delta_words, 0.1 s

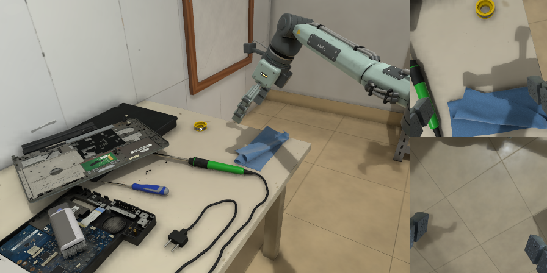R 687 276 830, 0 100 0, -99 0 -17, 116. L 95 343 712, -37 90 25, 55 -1 83, 113. Camera 465, -3 50 86, 100 5 0

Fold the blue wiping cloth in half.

R right 0 L left 9 down 23 near 7 tipnear 2 ccw 2 tipright 3 close 36
